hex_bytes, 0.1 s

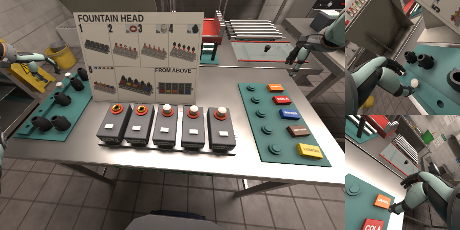R 416 288 417, 0 100 0, 35 0 94, 59, tips 13 3 105, 18 75 105, 4 75 105. L -501 324 446, 0 100 0, -38 0 -92, 43, tips 13 -11 104, 18 -67 105, 3 -67 105. Base. Head 5 37. Camera 404, -2 81 59, 100 3 0

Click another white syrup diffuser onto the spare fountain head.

80080080080080080043A80080080080080080080080080081180787F80080080076A800800800800800800800800800800800800800800
